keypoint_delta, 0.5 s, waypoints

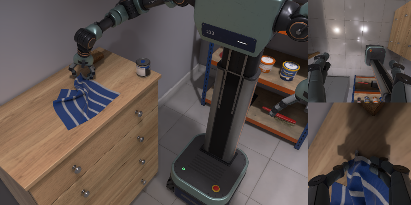R -366 828 1082, -27 95 14, 96 25 14, 45, tips 0 -32 145, 12 31 147, -12 30 146. L 396 567 513, 0 100 0, -80 0 60, 126, tips 0 75 145, 12 -74 147, -12 -74 147. Camera 854, -1 68 73, 100 1 0

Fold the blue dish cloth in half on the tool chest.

R488454493519511499532502479t500500500i500501500m500501500 L500500500
